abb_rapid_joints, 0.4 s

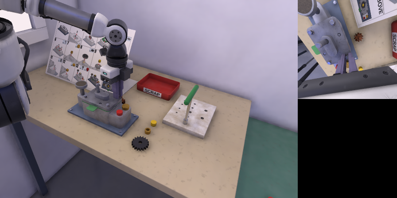R joints -65 108 99 127 80 72 -141, 622 20 100, 0 0 -100, 99 -14 0, 9. Torso joints 659. Base. Camera 124 -335 517, 74 34 -58, 46 -88 7
MoveAbsJ [-65.4,108.5,98.8,127.4,80.0,72.0,-141.1], vmax, fine, tool0;
g_MoveTo 8.9;
Set_torso [658.6];
Set_base [0.0,0.0,0.0];

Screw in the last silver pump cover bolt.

MoveAbsJ [-65.9,105.1,97.3,127.3,81.9,75.1,-95.4], vmax, fine, tool0;
g_MoveTo 6.3;
